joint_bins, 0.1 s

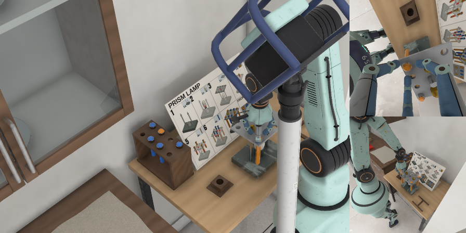R joints 4 6 143 0 27 40, 287 -22 988, 0 0 -100, 72 -70 0, 39, tips 0 -27 146, 24 14 147, -23 13 146. Torso joints 320. Base. Camera -539 819 2231, 61 -38 -70, -59 -80 -9

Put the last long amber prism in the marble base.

120 131 117 127 136 144 70 128 128 128 128 128 128 128 128 128 128 128 128 128
